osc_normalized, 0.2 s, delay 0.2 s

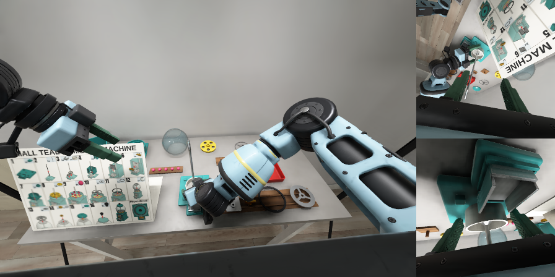R 413 25 36, 61 28 -74, -42 91 0, 88. L 376 212 324, 20 -42 -88, 91 42 0, 60. Base. Camera 113 -7 577, 74 -6 -67, -8 -100 0

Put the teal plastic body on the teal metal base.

[-0.066, -0.046, 0.123, -0.011, 0.011, 0.001, -0.61, 0.053, 0.119, -0.005, 0.024, 0.007, 0.050, -0.03, 0.000, 0.000, 0.000]
